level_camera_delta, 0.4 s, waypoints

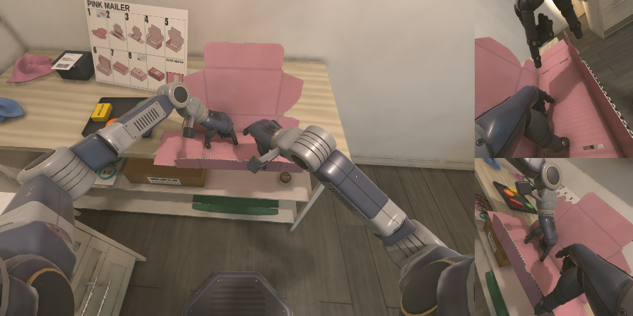R 50 499 378, -11 97 21, -46 -24 86, 70, tips 18 -12 123, 16 103 124, 6 43 74, -10 40 66, -22 39 60. L -50 578 458, 1 100 0, -98 1 -18, 53, tips 16 0 124, 16 -93 127, 6 -44 74, -10 -40 66, -21 -39 60. Base. Head 0 55. Camera 595, 0 82 57, 100 0 0

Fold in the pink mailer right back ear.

R586490514490490494501t498500500i499503499m500500500l500500500 L499492497500485501472t500473499i500519501m500500497r500500497l501500497
